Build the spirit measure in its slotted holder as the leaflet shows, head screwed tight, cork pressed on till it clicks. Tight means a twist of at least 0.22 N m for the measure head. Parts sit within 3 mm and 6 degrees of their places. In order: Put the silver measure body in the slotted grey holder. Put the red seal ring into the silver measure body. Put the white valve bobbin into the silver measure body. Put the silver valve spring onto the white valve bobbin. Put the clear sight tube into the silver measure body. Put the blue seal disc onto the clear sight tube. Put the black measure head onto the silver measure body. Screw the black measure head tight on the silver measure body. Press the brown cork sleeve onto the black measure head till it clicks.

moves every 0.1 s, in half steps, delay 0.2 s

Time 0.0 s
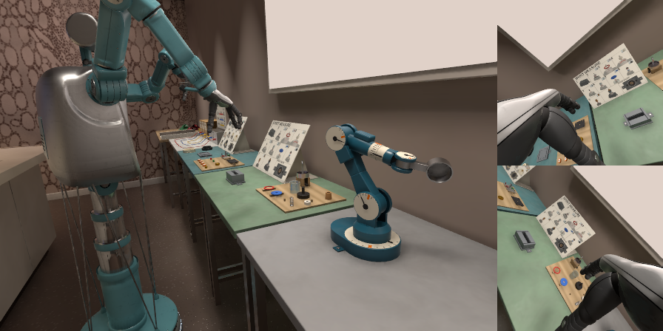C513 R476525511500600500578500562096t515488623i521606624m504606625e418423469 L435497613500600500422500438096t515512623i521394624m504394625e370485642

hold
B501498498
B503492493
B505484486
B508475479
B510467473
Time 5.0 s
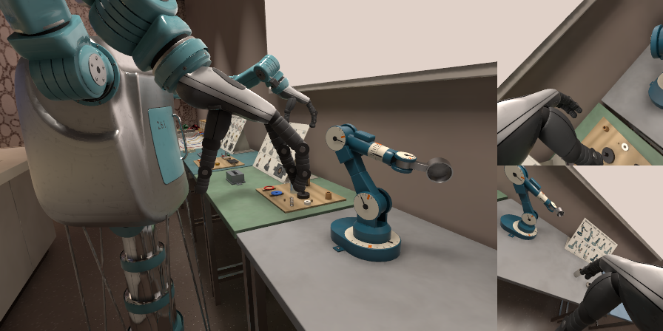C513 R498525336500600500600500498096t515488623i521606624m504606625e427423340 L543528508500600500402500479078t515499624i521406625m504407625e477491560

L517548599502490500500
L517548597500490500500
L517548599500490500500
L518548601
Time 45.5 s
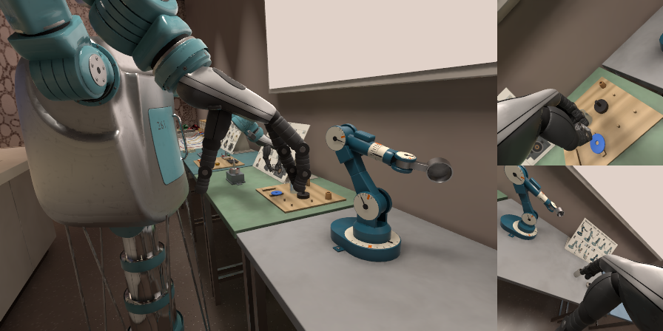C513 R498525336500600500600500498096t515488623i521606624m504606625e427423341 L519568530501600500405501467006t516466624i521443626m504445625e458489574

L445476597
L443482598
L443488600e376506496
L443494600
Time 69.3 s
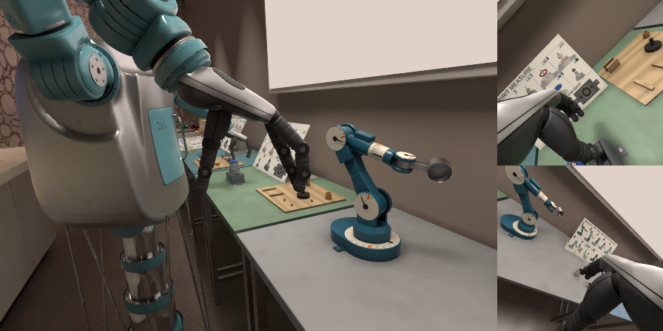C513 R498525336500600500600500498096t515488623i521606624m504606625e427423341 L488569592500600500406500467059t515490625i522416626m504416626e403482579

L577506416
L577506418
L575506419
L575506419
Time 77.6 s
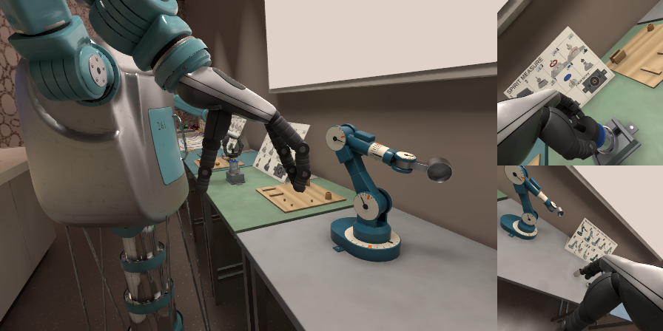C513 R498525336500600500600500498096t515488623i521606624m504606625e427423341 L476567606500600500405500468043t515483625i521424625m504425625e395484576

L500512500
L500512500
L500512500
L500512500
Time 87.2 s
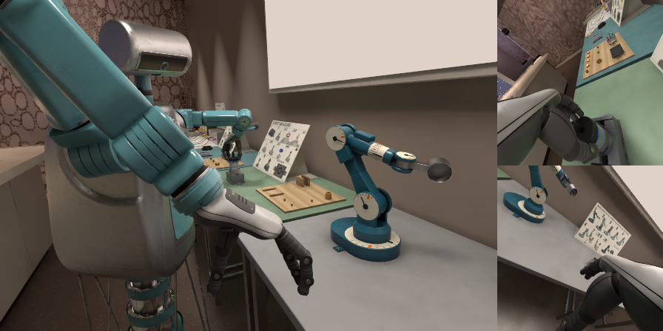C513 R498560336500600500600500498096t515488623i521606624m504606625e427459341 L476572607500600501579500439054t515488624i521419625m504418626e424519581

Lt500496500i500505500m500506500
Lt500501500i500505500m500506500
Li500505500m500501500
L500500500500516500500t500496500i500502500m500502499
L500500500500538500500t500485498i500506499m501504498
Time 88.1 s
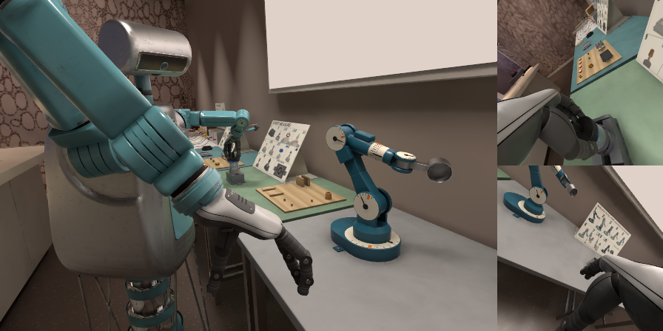C513 R498560336500600500600500498096t515488623i521606624m504606625e427459341 L476573607500600500562501421043t516484624i521426626m504426625e420519581

L500502498500610498500
L500502498500612498500m501510498e409492456
L499502496500612500500
L497504497498610500500e447470465
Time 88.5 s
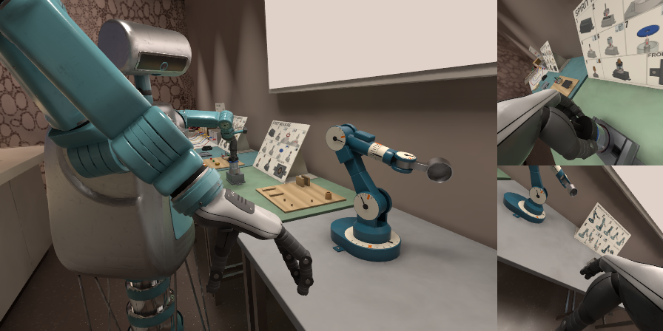C513 R498560336500600500600500498096t515488623i521606624m504606625e427459341 L477573606500600500489500401042t517483624i521426625m504426625e401515575

L497502497498598499500e476442477
L496502501498582499500t499476494
L497502503500574498500
L497502503500576500500
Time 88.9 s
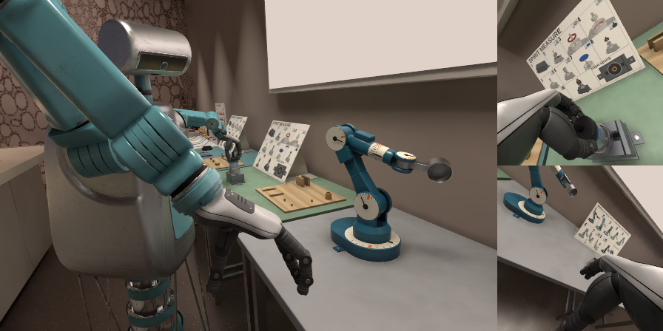C513 R498560336500600500600500498096t515488623i521606624m504606625e427459341 L476573606499600500423499436042t517483624i521426625m504426626e390509568

L498502500498578500500
L500502500498584500500
L498502500498596500500
L498502500498606500500
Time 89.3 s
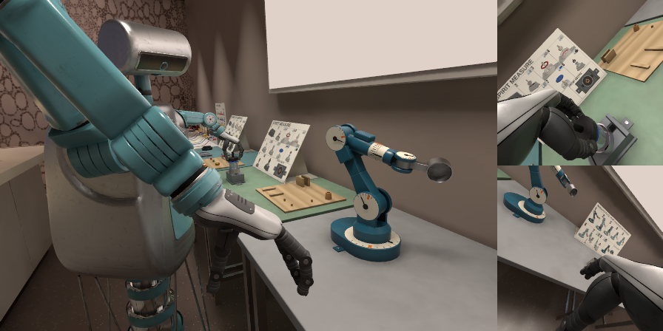C513 R498560336500600500600500498096t515488623i521606624m504606625e427459341 L476573606500600501401500484042t516483624i521426625m504426626e391513569

L498502500498610500500
L498502500500612502500
L498502500500612502500
L500502500500610502500
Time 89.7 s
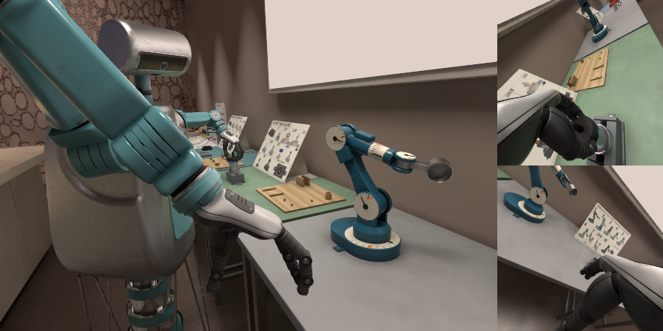C513 R498560336500600500600500498096t515488623i521606624m504606625e427459341 L476573606501600500416501554042t515483624i521426625m504426626e404521576

L500502502500610502500
L500502502500600502500t500484497i500510498m500507498
L500502500500568502500t500496500i500502500m500502500
L500502500500534502500t500501500i500499500m500499500
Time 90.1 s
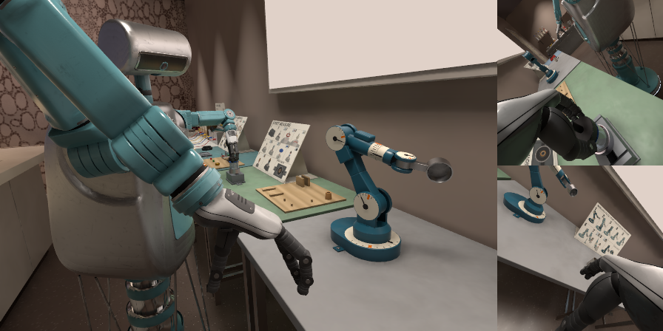C513 R498560336500600500600500498096t515488623i521606624m504606625e427459341 L475573606501600500469500595042t515483624i521427625m504426626e425520582

Lt500501500i500498500m500498500
Lt500501500i500498500m500497500
Lt500501500i500497500m500497500
Lt500505500i500493500m500493500
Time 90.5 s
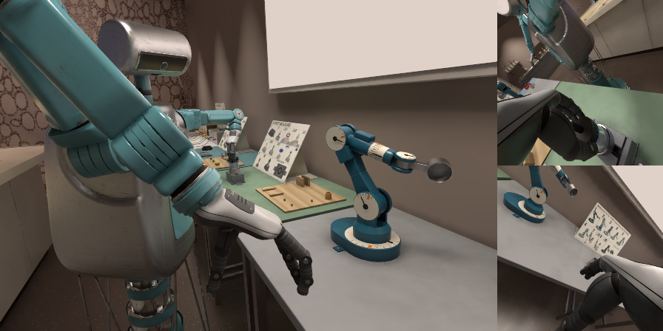C513 R498560336500600500600500498096t515488623i521606624m504606625e427459341 L475573606501600499511501599046t516486624i521425625m504424626e433520582

Lt500507500i500492500m500492500
Lt500504500
L500500500500486500500i500497500
L502500500500464500500
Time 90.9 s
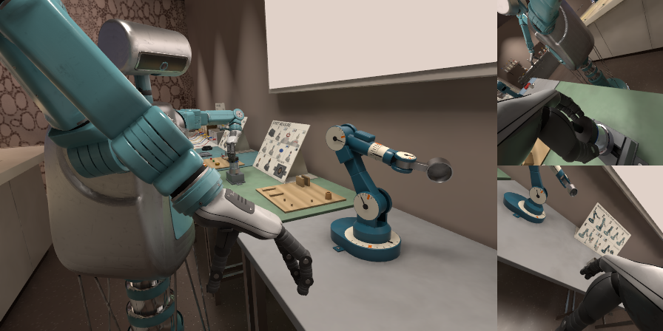C513 R498560336500600500600500498096t515488623i521606624m504606625e427459341 L475573606500600499511500599057t515490624i521418625m504418626e433520582

L500500500500436500500
L500498500500410500500e418510493
L500498498500396500500
L501500498500392500500
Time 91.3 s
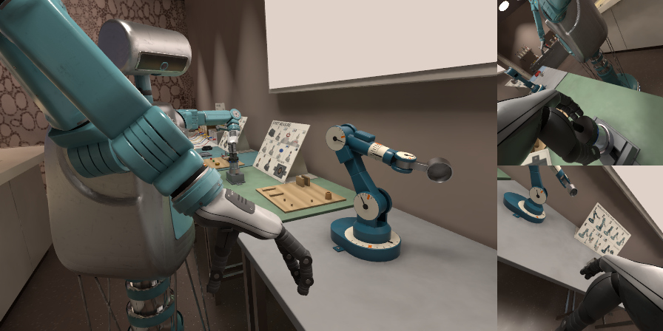C513 R498560336500600500600500498096t515488623i521606624m504606625e427459341 L476573606500600500487500599061t515491624i521416625m504415626e428520582

L502500500500390498500
L502500500500390498500
L500498500500390498500
L500498500501390498500e422468459
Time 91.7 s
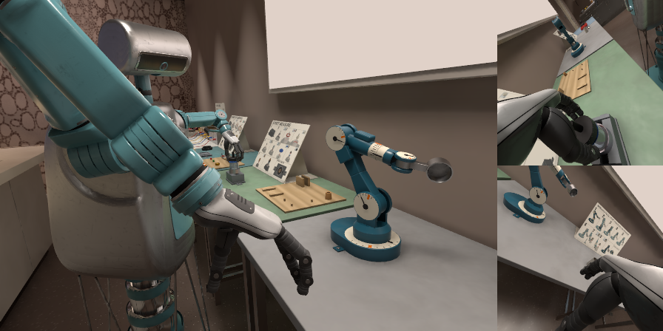C513 R498560336500600500600500498096t515488623i521606624m504606625e427459341 L476573606499600500422499563061t515491624i521416625m504415626e407521578

L502498500501398498500
L502498500501414498500
L502500500500424498500
L502500500500428498500e502446491
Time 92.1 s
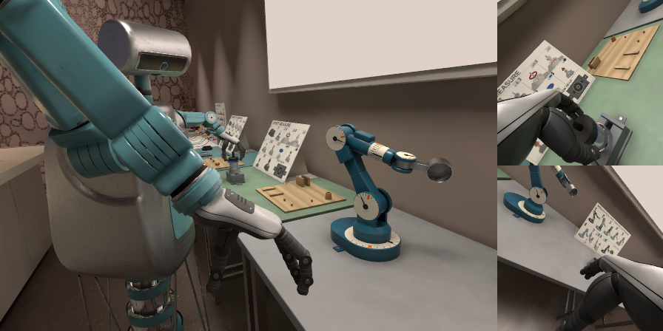C513 R498560336500600500600500498096t515488623i521606624m504606625e427459341 L476573606499600500400499491061t515491624i521416625m504415626e392514570

L501500498500430498500e503476497
L502500500500430498500
L502500501500422500500e517510512
L503500503500406500500
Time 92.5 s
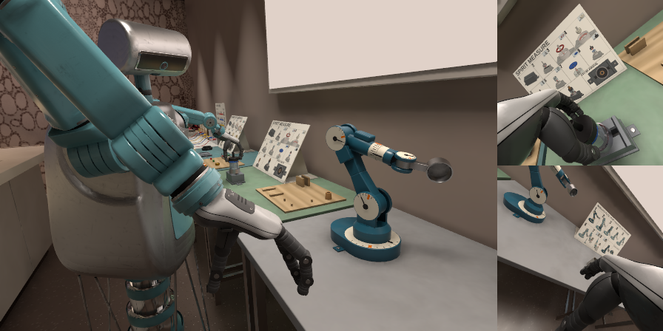C513 R498560336500600500600500498096t515488623i521606624m504606625e427459340 L476573606499600500418499442061t515491624i521416625m504415626e391504568

L501498504502394500500
L501498504502390500500e571524541
L500500502502390501500
L500500502500390502500
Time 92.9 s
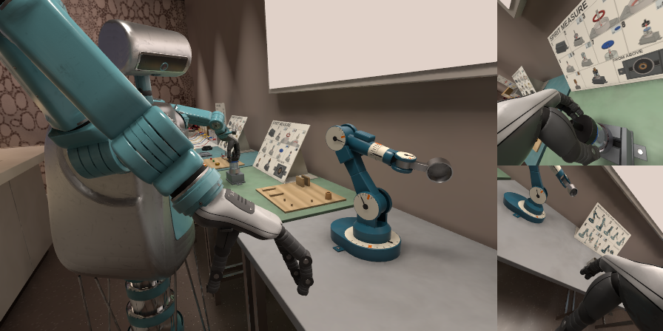C513 R498560336500600500600500498096t515488623i521606624m504606625e427459341 L476573606500600499460499409061t515491624i521416625m504415626e398506572

L498502500499390502500
L498502500499390502500
L498500499500408502500t500494500i500505500m500505500
L500500498500442502500
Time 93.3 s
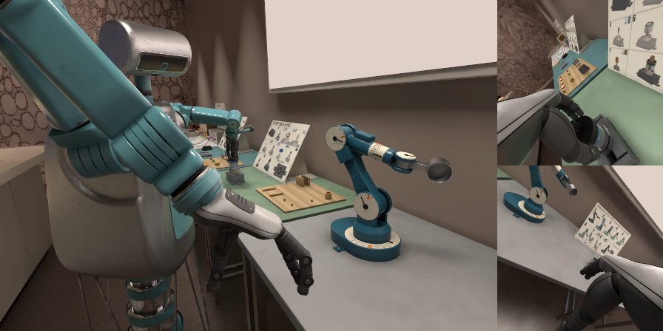C513 R498560336500600500600500498096t515488623i521606624m504606625e427459341 L476573607501600500545500411061t515491624i521416625m504415626e415511580

L500500498498474500500i500505500m500505500
L498500500498492500500t500496500i500505500m500506500
L500502500t499496500i500505500m500506500
Lt500501500i500505500m500506500
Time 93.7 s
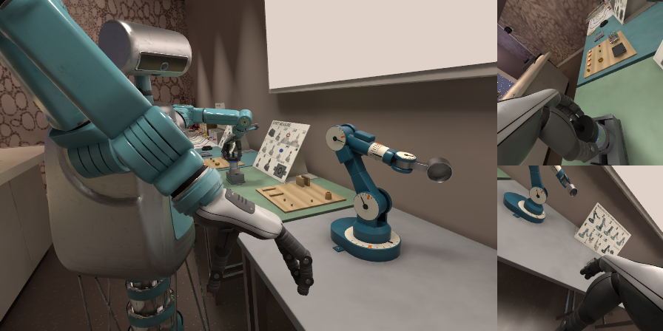C513 R498560336500600500600500498096t515488623i521606624m504606625e427459341 L476573607500600500580500440051t516486624i521420625m504420626e425515581

Li500501500m500506500
Lt500494499i500503499m500502499
Lt501483498i500508499m500503499
L500500500500516500500t501475495i500514497m500505497
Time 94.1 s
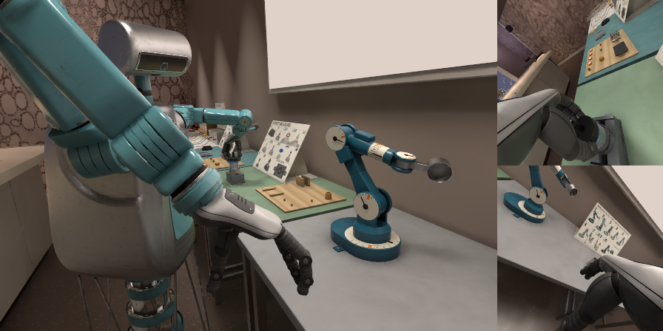C513 R498560336500600500600500498096t515488623i521606624m504606625e427459341 L476573607500600500580500440046t515487624i521424626m504426626e426515581

L500500500500536500500t501476495i500515497m500507498
L500500500500566500500t501476495i499517497m500509498e453490493
L500500500500590500500
L500500500500606500500m501509498
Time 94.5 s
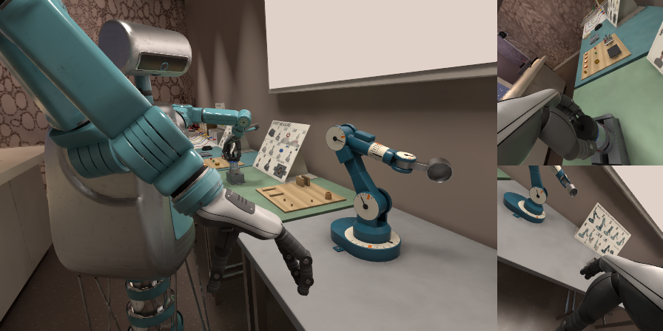C513 R498560336500600500600500498096t515488623i521606624m504606625e427459341 L476573607500600500575500434042t516483624i521425625m504426625e423514581

L500500498500610500500
L501500498500610498500
L500502498500610498500e414478457
L500502498500608500500
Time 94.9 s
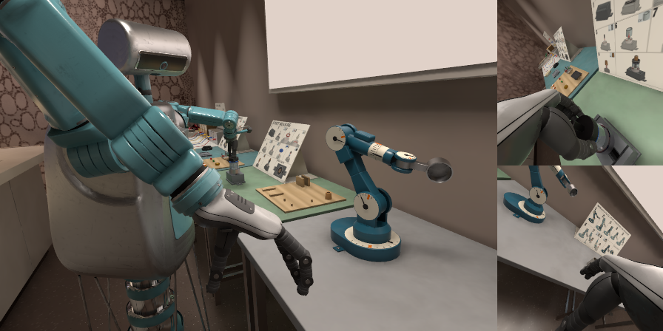C513 R498560336500600500600500498096t515488623i521606624m504606625e427459340 L476573607499600500510500401042t515483624i521425626m504426625e407509577

L499502496498606500500e455464465
L497502497498594499500e488438476
L498502499498576499500
L499502502500562498500
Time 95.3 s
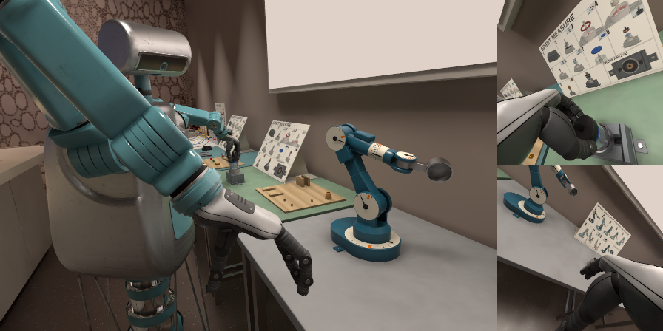C513 R498560336500600500600500498096t515488623i521606624m504606625e427459341 L476573606499600500438500422042t515483624i521425626m504426625e394503569

L499502502500560500500
L499502502498566500500
L498502500498572500500
L498502499498580500500
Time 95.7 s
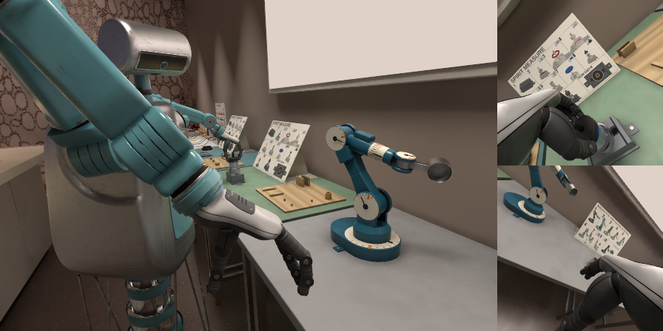C513 R498560336500600500600500498096t515488623i521606624m504606625e427459340 L476573606500600501408500461042t515483624i521425626m504426625e393500568

L498502499500594502500
L498502500500606502500
L499502502500610502500
L499502502500610502500
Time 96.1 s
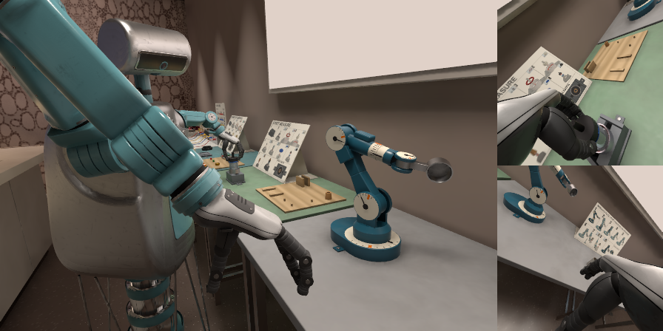C513 R498560336500600500600500498096t515488623i521606624m504606625e427459340 L476573606500600500402500517042t515483624i521425626m504426625e396515572

L498502500500610502500
L498502500500612502500
L499502502500612502500
L499502502502600501500t501484497i500511498m500505499
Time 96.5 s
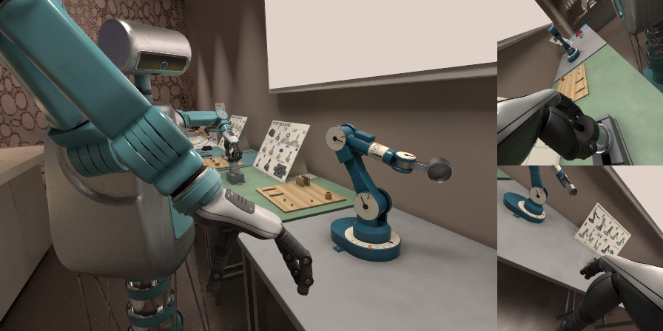C513 R498560336500600500600500498096t515488623i521606624m504606625e427459340 L476573606501600500443501582042t515483624i521425626m504426625e415519580

L499502502502566501500t500496500i500503500m500501500
L499502502501534504500t500501500i500499500m500499500
Lt500501500i500499500m500499500
L500502500500504502500t500501500i500498500m500498500
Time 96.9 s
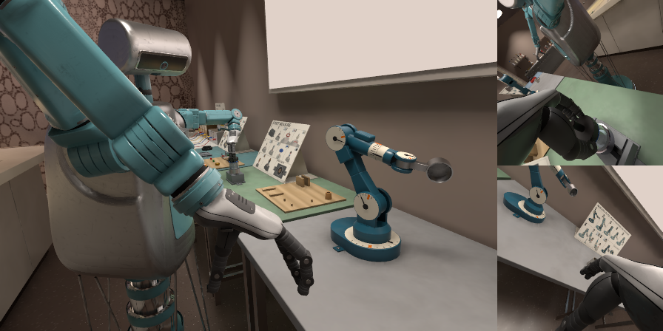C513 R498560336500600500600500498096t515488623i521606624m504606625e427459340 L476573606501600499506501600043t515484624i521425626m504426626e432519582

L500502500t500502500i500498500m500497500
Lt500506500i500493500m500492500
Lt500508500i500492500m500491500
L500500500500498500500t500504500
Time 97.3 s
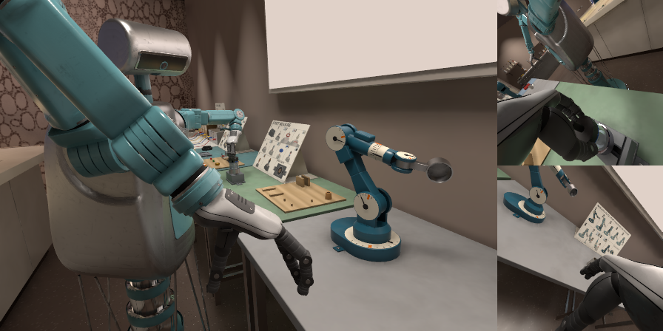C513 R498560336500600500600500498096t515488623i521606624m504606625e427459340 L475573606500600499512501599048t515486624i521423626m504423626e434519582

L500500500500480500500
L500500500502458500500
L500500500502430500500
L500500498500406500500e414504492
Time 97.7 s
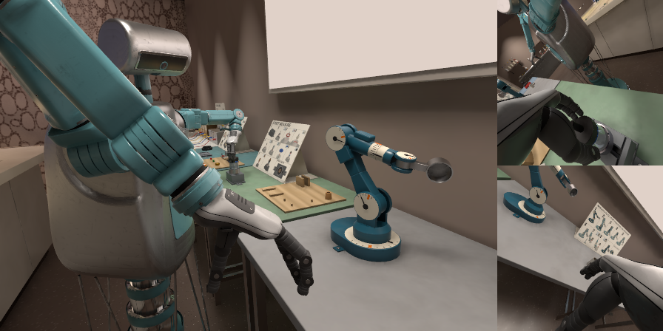C513 R498560336500600500600500498096t515488623i521606624m504606625e427459340 L476573606500600499507501600062t515492624i521415626m504415626e433519582

L500500498500394498500
L501500498500390498500m500501500
L502498500500390498500
L502498500500390498500
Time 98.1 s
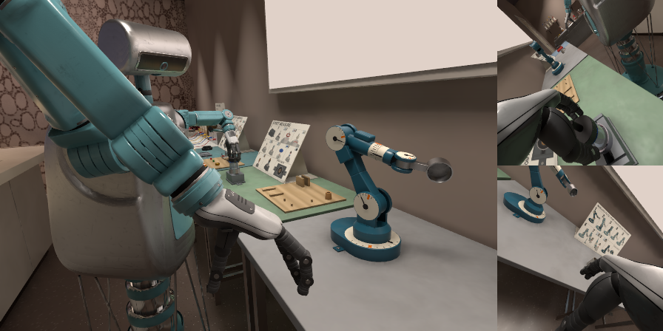C513 R498560336500600500600500498096t515488623i521606624m504606625e427459341 L476574606499600501449499586062t515492624i521415626m504415626e417519580

L500498500500390498500
L500500500500392498500
L502498500501406498500
L502498501501422498500e487428478
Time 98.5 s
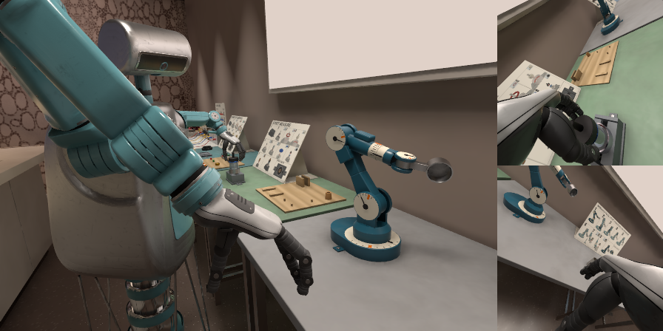C513 R498560336500600500600500498096t515488623i521606624m504606625e427459341 L476573606499600500403499524061t515492624i521415626m504415626e397515573

L502498501501432498500
L502500500500438498500
L501500498500442498500e523442493
L501500498500442498500
